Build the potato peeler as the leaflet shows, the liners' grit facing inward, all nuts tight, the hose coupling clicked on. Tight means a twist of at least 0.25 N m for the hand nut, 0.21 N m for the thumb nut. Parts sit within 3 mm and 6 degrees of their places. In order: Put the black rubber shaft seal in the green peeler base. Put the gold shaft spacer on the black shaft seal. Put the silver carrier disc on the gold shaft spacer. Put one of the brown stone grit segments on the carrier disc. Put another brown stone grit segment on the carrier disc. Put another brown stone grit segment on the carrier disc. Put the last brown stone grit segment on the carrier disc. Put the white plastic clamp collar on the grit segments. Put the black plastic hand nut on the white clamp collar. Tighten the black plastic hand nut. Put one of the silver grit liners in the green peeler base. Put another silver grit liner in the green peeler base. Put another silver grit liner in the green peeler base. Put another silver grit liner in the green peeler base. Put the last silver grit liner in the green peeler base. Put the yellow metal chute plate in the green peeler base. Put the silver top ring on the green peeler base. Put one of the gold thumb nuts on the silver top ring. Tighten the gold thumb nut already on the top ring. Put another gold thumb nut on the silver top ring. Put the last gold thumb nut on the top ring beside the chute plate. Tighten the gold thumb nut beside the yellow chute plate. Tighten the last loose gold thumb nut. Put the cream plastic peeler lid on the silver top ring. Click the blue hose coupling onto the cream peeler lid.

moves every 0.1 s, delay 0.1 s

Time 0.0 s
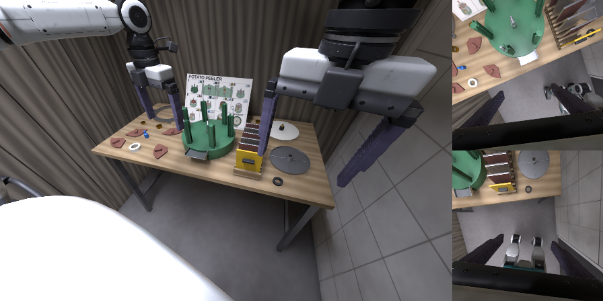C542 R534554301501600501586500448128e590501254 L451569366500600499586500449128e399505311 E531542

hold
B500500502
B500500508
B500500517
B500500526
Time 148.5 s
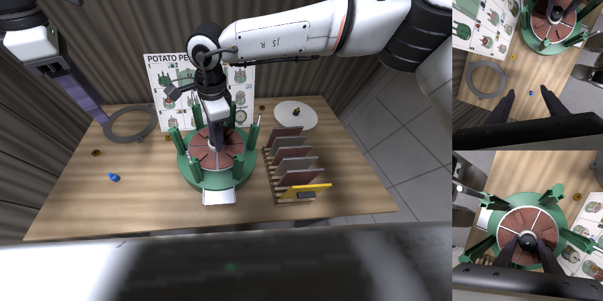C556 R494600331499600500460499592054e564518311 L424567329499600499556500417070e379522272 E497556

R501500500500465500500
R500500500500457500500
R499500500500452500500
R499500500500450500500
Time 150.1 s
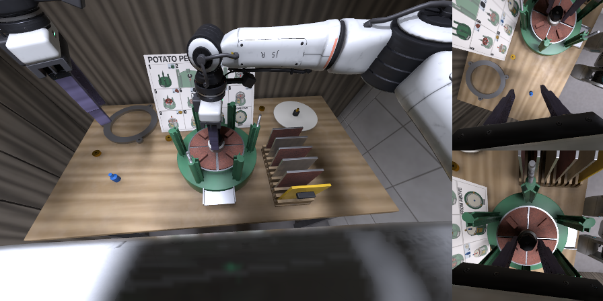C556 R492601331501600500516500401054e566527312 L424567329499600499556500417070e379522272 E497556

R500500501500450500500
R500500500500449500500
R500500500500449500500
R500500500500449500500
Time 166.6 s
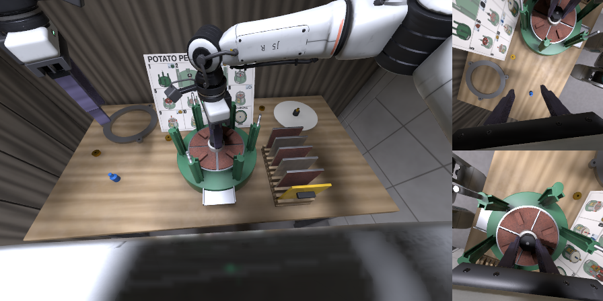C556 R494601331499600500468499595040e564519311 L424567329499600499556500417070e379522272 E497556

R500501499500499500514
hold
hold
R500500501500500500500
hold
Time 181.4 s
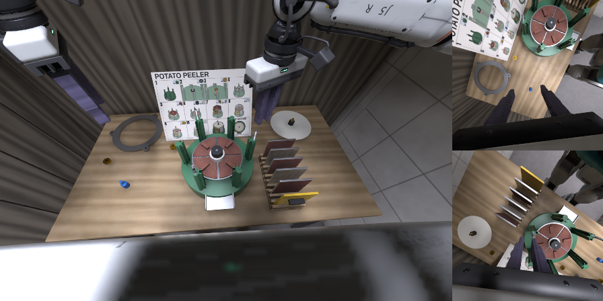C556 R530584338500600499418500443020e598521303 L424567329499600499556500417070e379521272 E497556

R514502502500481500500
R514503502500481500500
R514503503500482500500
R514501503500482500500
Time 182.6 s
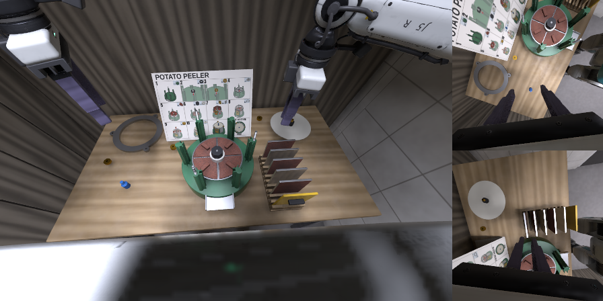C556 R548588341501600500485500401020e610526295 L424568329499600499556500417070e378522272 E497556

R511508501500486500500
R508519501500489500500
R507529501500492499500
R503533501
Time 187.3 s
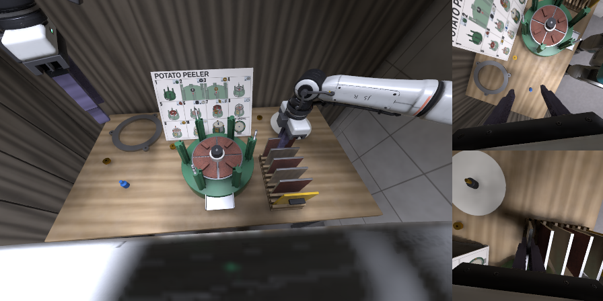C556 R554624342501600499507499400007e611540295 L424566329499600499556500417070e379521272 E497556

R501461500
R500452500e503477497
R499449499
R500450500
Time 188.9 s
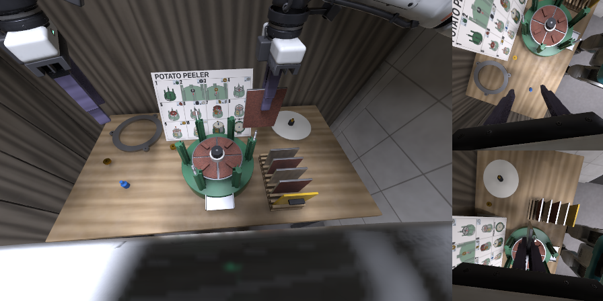C556 R523575341502600499510499401007e589517306 L424567329499600499556500417070e379521272 E497556

R455500499500489500500
R458499500501485500500
R464498501501483501500
R470498501500482501500
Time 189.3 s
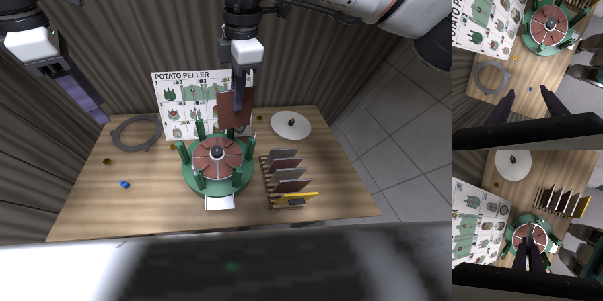C556 R504575341502600500531499405007e573517310 L424567329499600499556500417070e379521272 E497556

R473499502500482500500
R473500502500482500500
R472500502501482501500
R471499502501482501500
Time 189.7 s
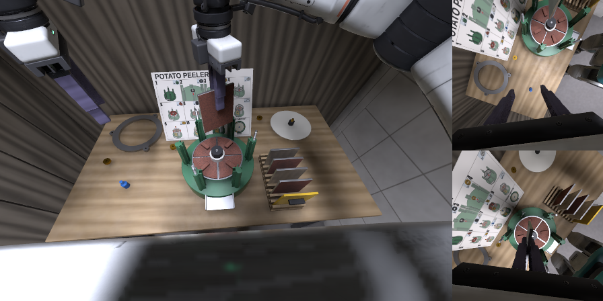C556 R492575342502600500556499417007e561518311 L424567329499600499556500417070e379521272 E497556

R471499501500482500500
R472499501500482500500
R473499501501483500500
R475499501501484501500
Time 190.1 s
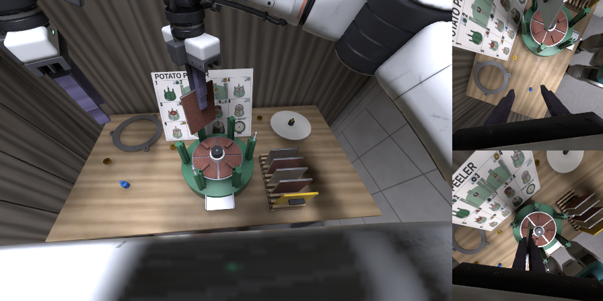C556 R480575342502600500576499435007e547518309 L424567329499600499556500417070e379521272 E497556

R478499501500486501500
R482499501500488500500
R485499501501490500500
R488500501501493500500
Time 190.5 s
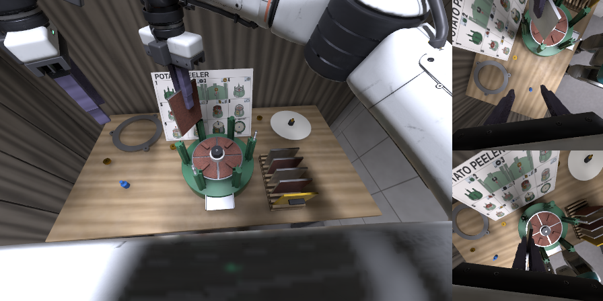C556 R471575342501600501588499452007e537519306 L424567329499600499556500417070e379521272 E497556

R492504501500495500500
R495508500500496500500
R497508500
R498507500
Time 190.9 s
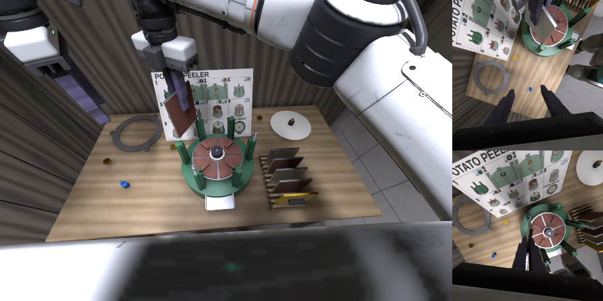C556 R469578342501600501590499456007e534520306 L424567329499600499556500417070e379521272 E497556

R499504500
hold
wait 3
R502500500
R503501501
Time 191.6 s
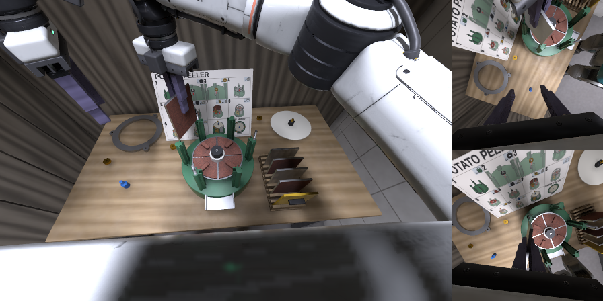C556 R469580342501600501590499456007e534521306 L424567329499600499556500417070e379521272 E497556

R502504501
R500507500
R500508500
R500508500
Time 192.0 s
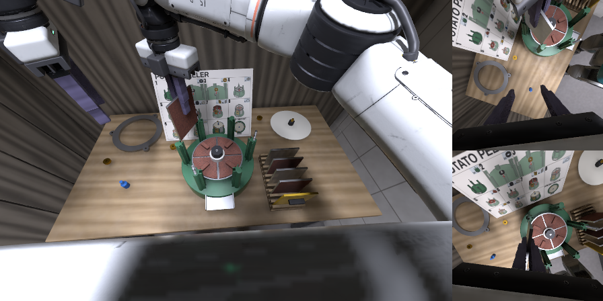C556 R469582343501600501590499456007e535523306 L424567329499600499556500417070e379521272 E497556

R500506500
R500504500
hold
hold
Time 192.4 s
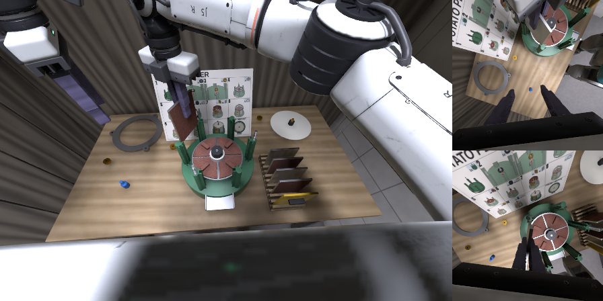C556 R469585343501600501590499456007e535524307 L424567329499600499556500417070e379521272 E497556

hold
R501504499
R501511499
R500519499
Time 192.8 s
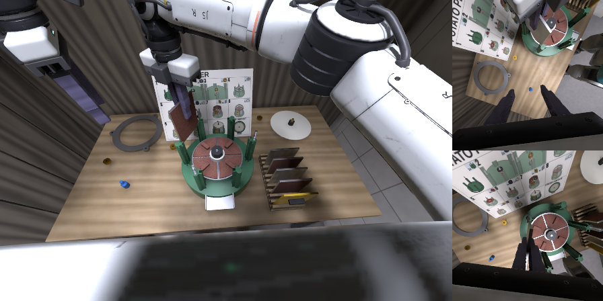C556 R469587342501600501590500456007e536525307 L424567329499600499556500417070e379521272 E497556

R500525499
R500530499
R501531499
R501531499
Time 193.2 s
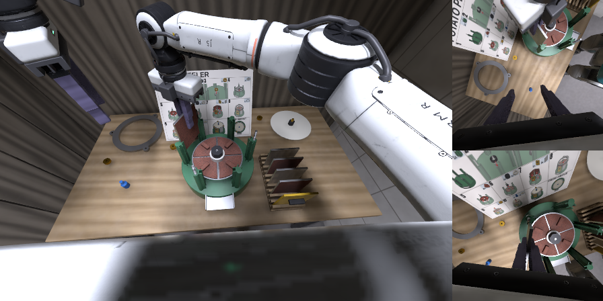C556 R469600342501600501590500456007e537531308 L424567329499600499556500417070e379521272 E497556

R502529500
R501524500
R501519500
R501513500
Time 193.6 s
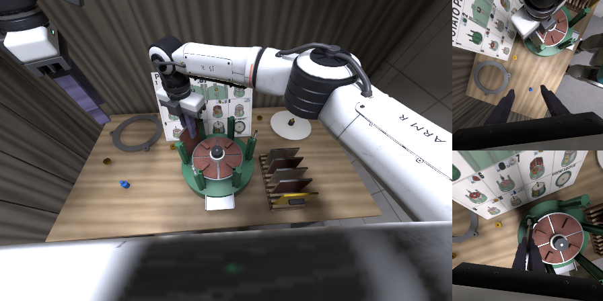C556 R469611342501600501590499456007e537537308 L424567329499600499556500417070e379521272 E497556

R500508500
R500504500
hold
hold
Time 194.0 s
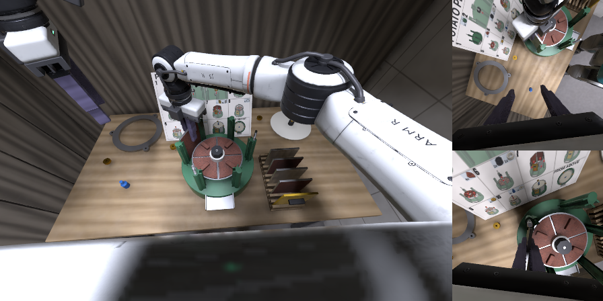C556 R469614342501600501590499456007e536539308 L424567329499600499556500417070e379521272 E497556

R500500500500500500514
R500500500500500500513
hold
hold
hold
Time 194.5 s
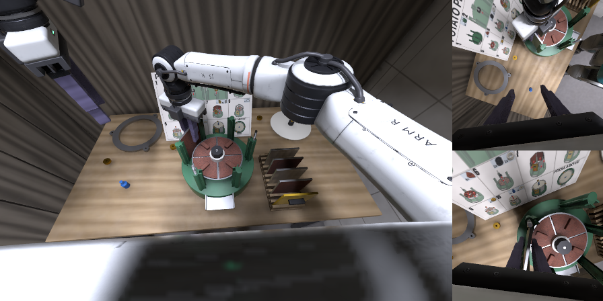C556 R469614343501600501590499456020e536539308 L424567329499600499556500417070e379521272 E497556

hold
hold
hold
R500494500
R500487500
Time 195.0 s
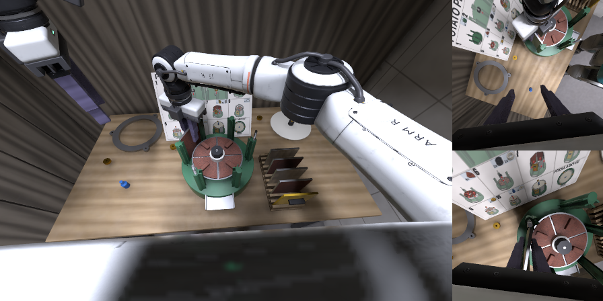C556 R469614342501600501590499456020e536538308 L424567329499600499556500417070e379521272 E497556

R500479500
R500474500
R500467501
R500464500
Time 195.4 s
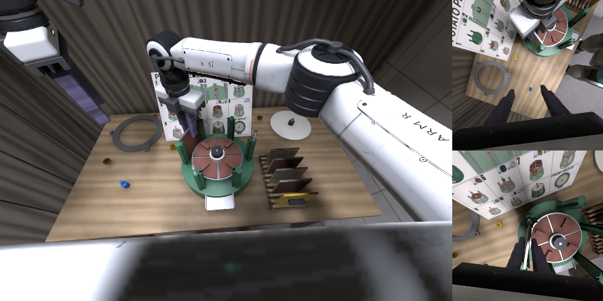C556 R469604343501600501590500456020e537532308 L424567329499600499556500417070e379521272 E497556

R500465499
R503470499500501500500
R510475497500503500500
R518481496500506500500
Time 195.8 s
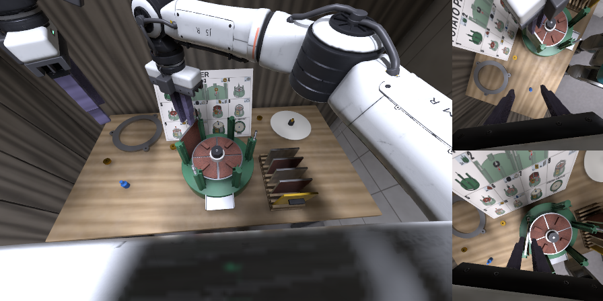C556 R470589342501600501589500455020e539525308 L424567329499600499556500417070e379521272 E497556

R524489495499509500500
R528495493499510500500
R534499491499512500500
R541501489500514500500
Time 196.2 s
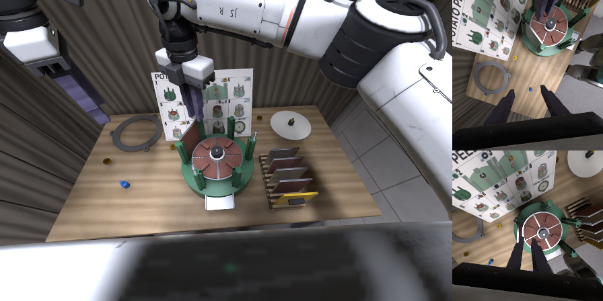C556 R481585340501600501582500443020e554523311 L424567329499600499556500417070e379521272 E497556

R545501488500516500500
R547501488499517499500
R547501487498517499500e546496494
R547502487499517499500
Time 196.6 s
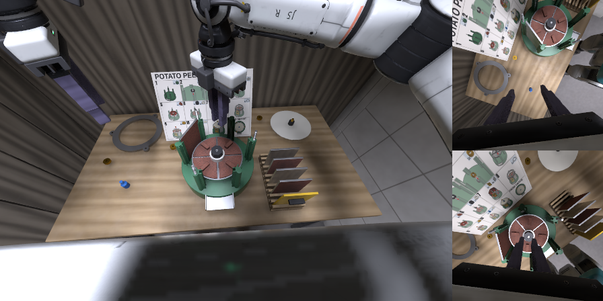C556 R503585334501600501564500423020e576522310 L424567329499600499556500417070e379521272 E497556

R548502487499518500500
R550503488499518500500
R550502488499517499500
R549501488499517499500
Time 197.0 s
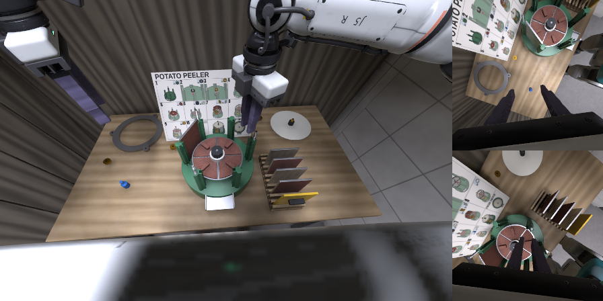C556 R522586329501600501544500410020e597523303 L424567329499600499556500417070e378521272 E497556

R546502489499516499500
R543504490499515499500
R540508491499514499500
R537512492499512500500
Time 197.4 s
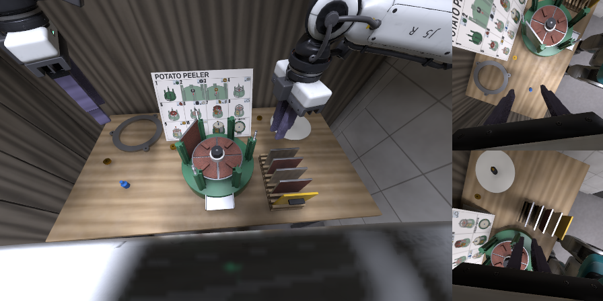C556 R542587325501600500522500402020e613525293 L424567329499600499556500417070e379521272 E497556

R530520493500510500500e523509479
R521529494500508499500e516509485
R512534496
R506536498500502500500
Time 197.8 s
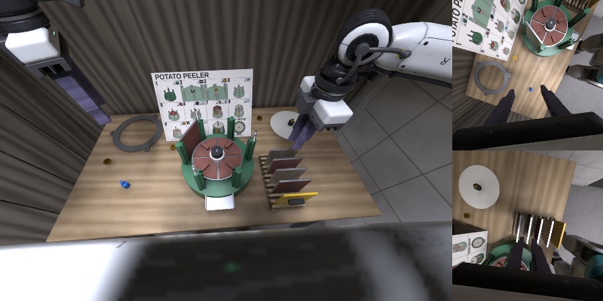C556 R554600322501600500508500400020e621530286 L424567329499600499556500417070e378522272 E497556

R502536499
R501536500
R500534501
R500532501
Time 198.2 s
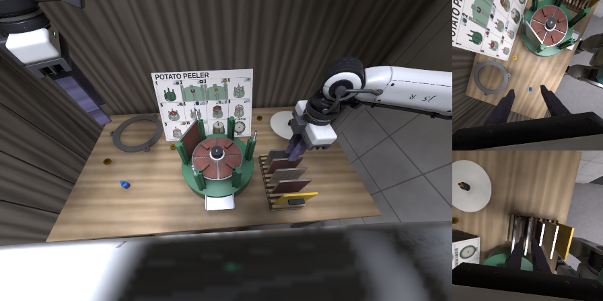C556 R554614322501600500506500400020e621537286 L424567329499600499556500417070e378522272 E497556

R500526500
R500520500500500500500
R500514501
R500509501
